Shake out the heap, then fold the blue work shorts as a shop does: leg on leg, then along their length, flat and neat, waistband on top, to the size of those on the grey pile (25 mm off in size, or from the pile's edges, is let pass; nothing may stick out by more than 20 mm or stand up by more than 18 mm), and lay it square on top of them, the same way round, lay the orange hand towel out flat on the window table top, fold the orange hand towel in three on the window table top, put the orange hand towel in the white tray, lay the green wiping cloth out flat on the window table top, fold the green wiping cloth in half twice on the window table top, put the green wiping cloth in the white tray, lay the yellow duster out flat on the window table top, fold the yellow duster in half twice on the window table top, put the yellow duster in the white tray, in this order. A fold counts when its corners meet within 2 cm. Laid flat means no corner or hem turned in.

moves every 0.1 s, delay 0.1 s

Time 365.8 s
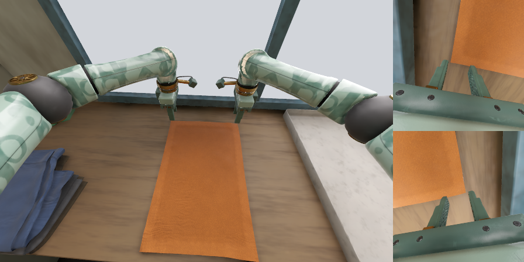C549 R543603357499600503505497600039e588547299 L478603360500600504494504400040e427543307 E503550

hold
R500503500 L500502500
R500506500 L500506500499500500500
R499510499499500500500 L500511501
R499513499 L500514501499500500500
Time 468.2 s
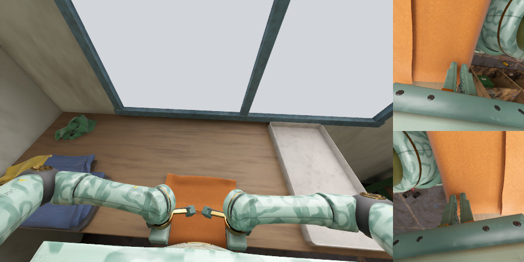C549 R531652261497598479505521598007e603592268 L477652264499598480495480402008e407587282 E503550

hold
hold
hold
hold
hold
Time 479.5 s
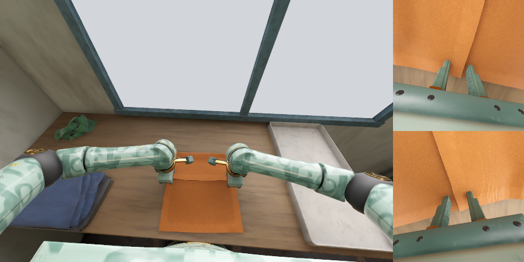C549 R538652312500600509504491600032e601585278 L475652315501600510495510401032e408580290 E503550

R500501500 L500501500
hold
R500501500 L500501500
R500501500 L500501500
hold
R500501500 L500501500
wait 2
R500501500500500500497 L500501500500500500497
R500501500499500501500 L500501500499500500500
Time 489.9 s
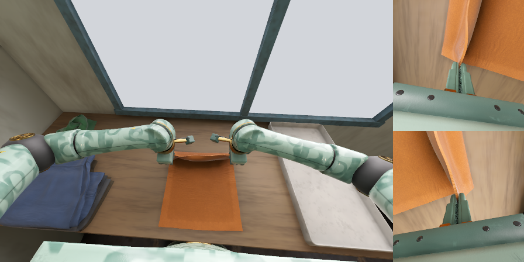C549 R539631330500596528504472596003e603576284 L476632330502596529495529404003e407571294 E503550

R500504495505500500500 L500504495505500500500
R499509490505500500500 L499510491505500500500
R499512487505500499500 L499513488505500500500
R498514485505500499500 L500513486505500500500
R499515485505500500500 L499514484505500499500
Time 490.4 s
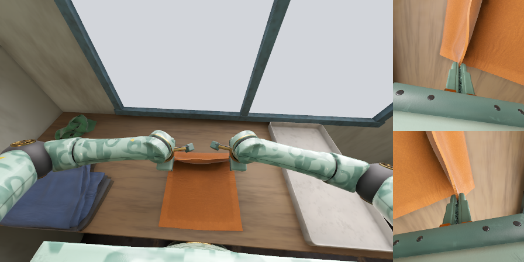C549 R539635326501593536504464593003e605579281 L476636326502593537495537407003e405574292 E503550

R500515486505500500500 L498514484505500499500
R500515486504500500500 L498515485504500500500
R498516487504500500500 L499516486504500500500
R499516487504500500500 L500516486504500500500
R499516486504500500500 L500515486504500500500
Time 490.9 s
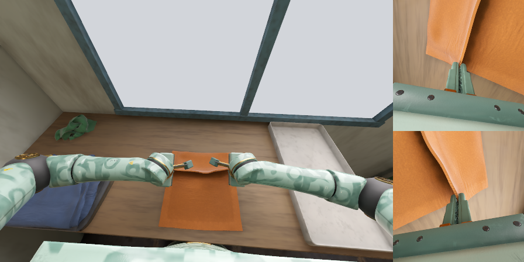C549 R539644319501590543504457590003e605584275 L476644318503590544496544410003e404580286 E503550

R499513488503500500500 L500512488503500500500
R500509492502500499500 L500509491502500500500
R500504497 L500504495
hold
R500500499
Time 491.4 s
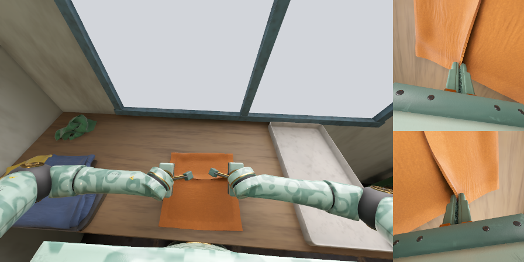C549 R538649315501589547504453588003e605588271 L476649314503588547496548412003e404585283 E503550

L500500500
hold
R500499499 L500500500
R500499497
R500499495 L500500500
R501499494
R501499493 L500501499
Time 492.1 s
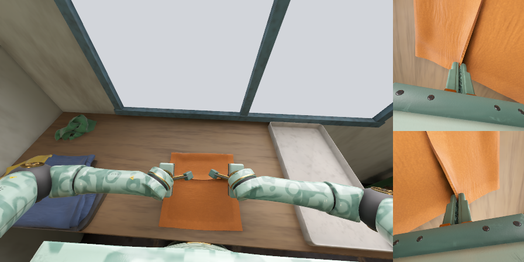C549 R539648313501589547504453588003e605588270 L476649314503588547496547412003e404585283 E503550

R501500493 L501501499
R501500494
R501500496
L500500500
hold
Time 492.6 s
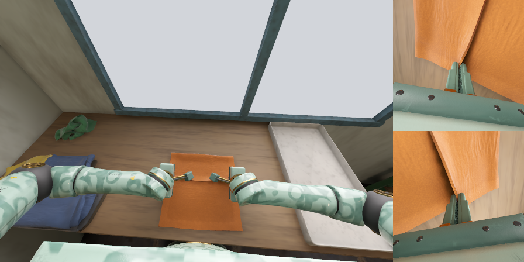C549 R539648310501589547504453588003e606589269 L476649314503588547496547412003e404585283 E503550

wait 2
R500499499500500500514 L500499499501500500514
R499498498500500500511 L500498498501500500511
R499498497 L500497498
R499499497501500500506 L499497498500500500509
R500499497 L499498497
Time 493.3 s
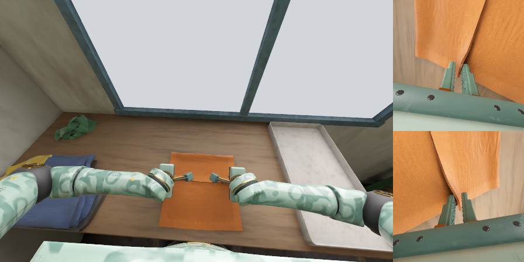C549 R539648310501589546504454588014e606589269 L476649313503588548496548413014e404585282 E503550

R500499496500500500516 L500498497500500500511
R499497495 L500496495499500500500
R499495494499500500500 L500494493
R499491491498500500500 L499490489498500500500
R499488486496500501504 L498487485496500500505
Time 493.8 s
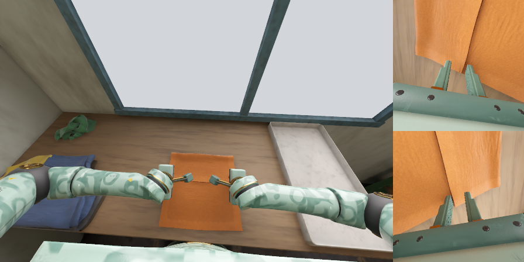C549 R539647307501589546504454588030e607589268 L476647311503588547496547412029e404585282 E503550

R498486480493500501500 L498486480493500501500
R498485475490500500504 L498486474490500501504e498495503
R499485471487500500500e501495504 L499486470487500501500
R499486468485500501500 L499487469485500501500
R500492467484500501500 L499492467484500501500
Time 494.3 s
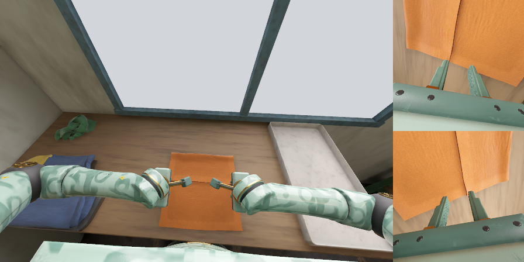C549 R538640296500594533504467594038e608588268 L475640299502594534495534406038e402583282 E503550

R500499465484500501500 L499497465485500501500
R501504463486500500500 L499503463486500501500
R501506462487500500505 L499506463487500501505
R501506470489500500500 L499506469489500501500
R500505480492500500497 L499504477492500501497
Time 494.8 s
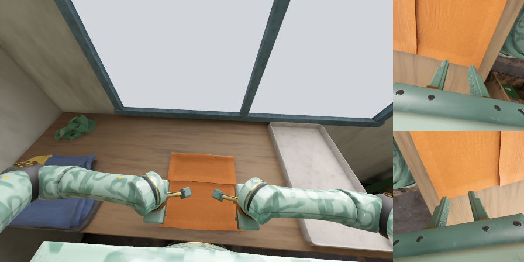C549 R538639277499600507504493600043e609588267 L475639281501600509495509401043e402584282 E503550

R500503490 L500502488
L500501496498500500500
L500500499
hold
hold
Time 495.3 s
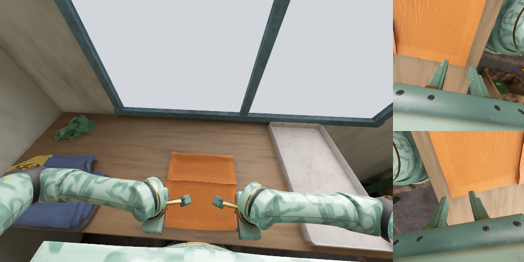C549 R538640272499600500504500600040e609588266 L474641274500600501495501400040e403584281 E503550

hold
R500505498500500500503 L500504498501500500503
R500510496501500500494 L500509496502500500494
R498516494503500500500 L500516494503500500500
R496519492504500500500 L499520494504500500500
R497519493504500500500 L499520495503500499500
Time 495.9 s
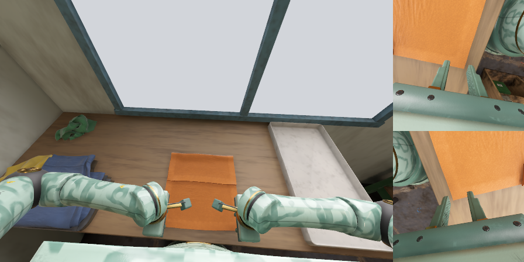C549 R538645271499600502504498600034e609590263 L474644273500600503495503400034e403587279 E503550

R499516496503500500500 L499517496503500499500
R500512498 L499512498
R501508499501500500503 L500507500501500500503
R501504500 L500503500501500500500
L500501499501500500497
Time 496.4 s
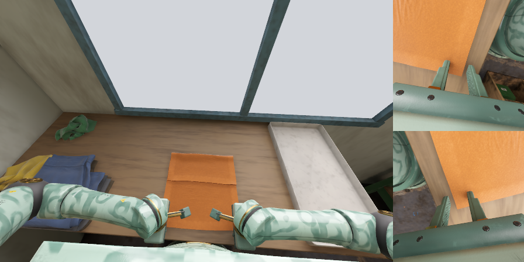C549 R538652269499600506504494600034e608593259 L474653272501600507495507400036e402590275 E503550

R500499500500500501496
L500499500
hold
R500500500
hold
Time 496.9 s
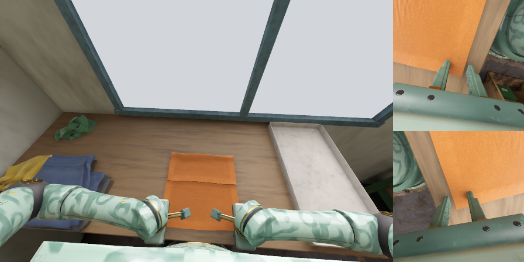C549 R538653269499600507504494600033e609593259 L474653272501600508495508400033e402590274 E503550

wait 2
R500500500 L500501500
R500501500
R500502500 L500501500
R500502499 L500502500
hold
R500501500 L500501500
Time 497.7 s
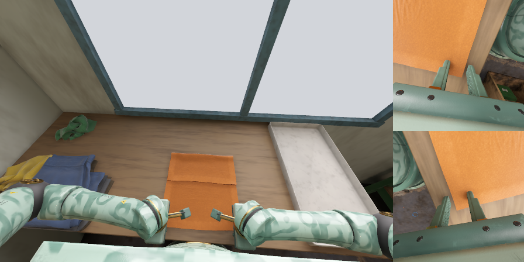C549 R538653269499600507504493600033e609593258 L474653272501600508495508400033e402590274 E503550

R500502500 L500502500
hold
hold
R500501500500500500494 L500501500500500500494
R500501501 L500501501
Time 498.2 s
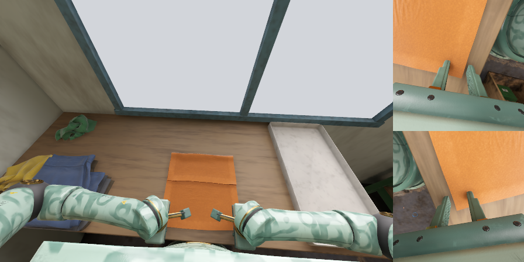C549 R538654269499600507504493600033e609593258 L474654272501600509495509401033e402591274 E503550

R500501502501501500493 L500501502500500500489
R500501503 L500501503
R500501503501500499490 L500501504501500500490
R501501504501500499490 L500501504501500500490
R501501505501500500494 L500501504501500500492
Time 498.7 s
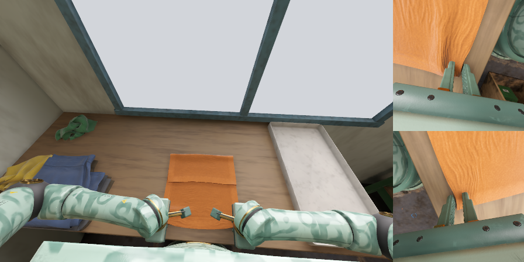C549 R538653270499600509505491600015e608593259 L474654273501600509495509401015e402590275 E503550

R501501505501500500500 L500501505501500500493
R501501504501500500500 L500502505
R500501504501500500495 L499501504501500500500
R500501503
L499501502500500501490
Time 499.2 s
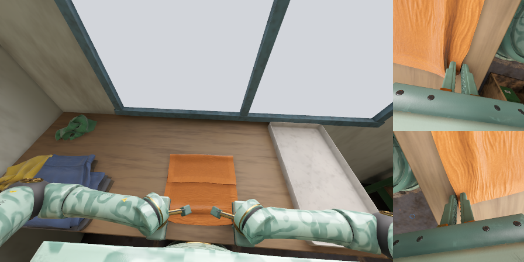C549 R538653272499599510505490599008e609593259 L474654275501599511494511401011e402590275 E503550

R501501501
L500502501
R500501501
hold
R500502501 L500502500
hold
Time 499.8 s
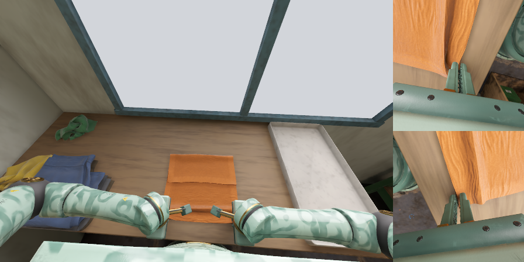C549 R538653273499599510505490599007e609593259 L474653275501599511494511401004e403590275 E503550

hold
R500500500
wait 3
R500500500
hold
hold
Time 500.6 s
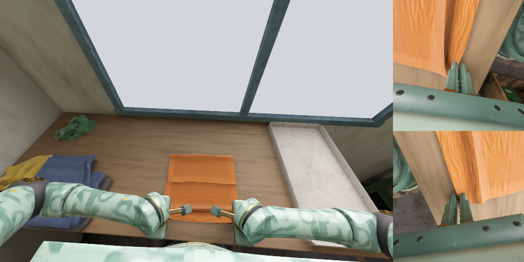C549 R538652272499599511505490599006e609593259 L474653275501599511494511401004e403590275 E503550

hold
hold
R500501500500500500503
R500501500500500500494
R500500500
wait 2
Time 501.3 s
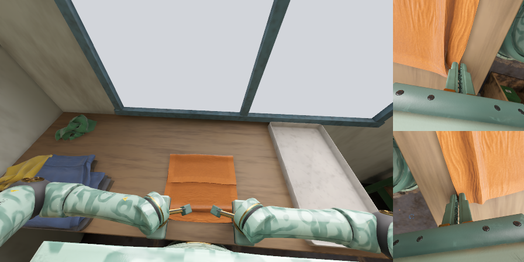C549 R538652273499599511505489599004e609593259 L474653275501599511494511401004e403590275 E503550

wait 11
L499501500
R500497501 L499497501
R501493502499500500500 L499492503
R500486505498500500500 L500485505499499500500
R499481508498500500500 L500480506
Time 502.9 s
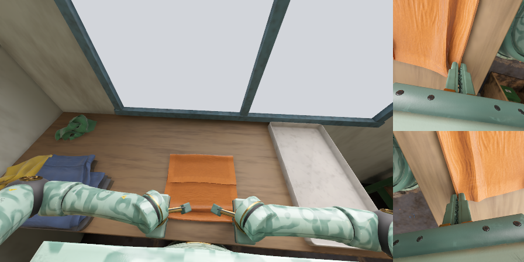C549 R538650273499600510505490599003e609592260 L474651276501599511494511401004e402589276 E503550

R499479511498500500500 L501479508498500500500
R500480513 L502480511
R500481515498500500500 L502481513498500500500
R500482515 L502481515
R500483515498500500500 L501481516498500500500
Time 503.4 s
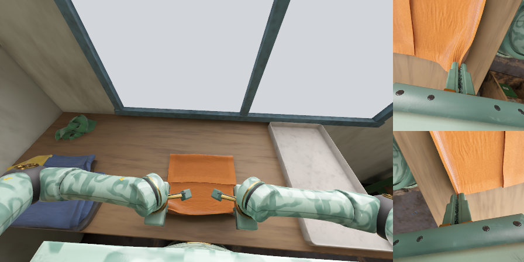C549 R538640280499600506505494600003e609588267 L475640282501600508495508400004e402584282 E503550

R501484516498500500500 L500482516
R502486519498500500500 L500486518498500500500
R503489521497500500500 L500489521497500500500
R502491522496500500500 L501491523496500501500
R501491523496500500500 L501491523496500501500
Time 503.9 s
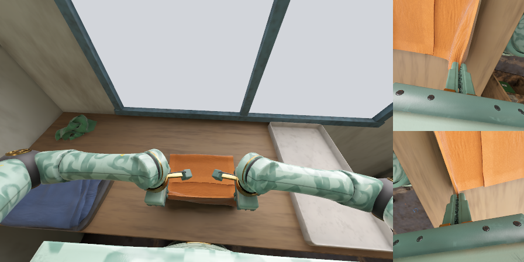C549 R539632290499600502505498600003e609582274 L475632292501600503495504400004e402577288 E503550

R501491523496500500500 L501491523496500500500
R501491523496500500500 L501491523496500500500
R501493522497500500500 L501494522496500500500
R501495522497500500500 L502496522497500500500
R502499521496500501500 L502500522497500500500
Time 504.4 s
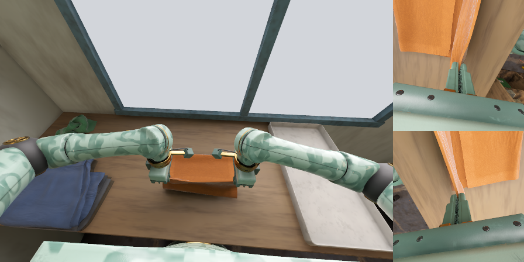C549 R539628302499600495505505600003e606577280 L476628304501600496495496400004e404572293 E503550

R502503521496500501500e493502504 L501503522496500500500
R503506520496500500500 L500505522496500500500
R503507520496500500500 L501506522497500501500
R501508521497500500500 L501508521497500501500
R500510520497500500500 L501510520497500500500
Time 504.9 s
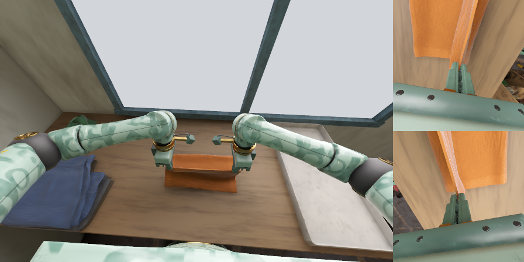C549 R540631314498599487505514599003e602577284 L476631316500599489495489401004e409572296 E503550

R500513519497500500500 L501513518497500500500
R500515518497500500500 L502516517497500500500
R501516517498500500500 L502516517497500500500
R501515516498500500500 L503514516498500500500
R501512513498500500500 L502511513498500500500
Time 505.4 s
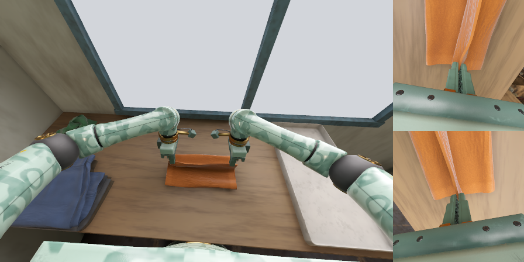C549 R540638324498598480504520598003e595579287 L477638326500598482494482402004e416574298 E503550

R501508509 L500508510
R501504504 L499504505
L500501501
hold
hold
